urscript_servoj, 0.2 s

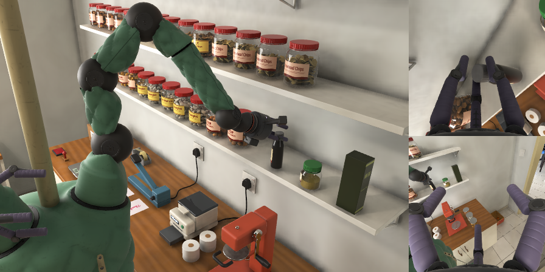R joints 19 -33 34 130 80 67 22, 361 -85 279, 47 88 -7, 83 -42 37, 102. L joints 59 -24 39 114 40 -40 117, 218 695 132, 12 89 -44, 83 -33 -45, 34. Torso joints 492. Camera 887 -170 632, -70 56 -43, 62 78 0
servoj([0.3229, -0.5748, 0.5875, 2.2629, 1.4022, 1.1756, 0.3817]) # right
rq_move(0) # right
servoj([1.0240, -0.4137, 0.6761, 1.9871, 0.6969, -0.6920, 2.0464]) # left
rq_move(170) # left
set_torso([0.492])

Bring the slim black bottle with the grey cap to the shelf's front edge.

servoj([1.0248, -0.4096, 0.6893, 1.9866, 0.6834, -0.7023, 2.0635]) # left
rq_move(253) # left
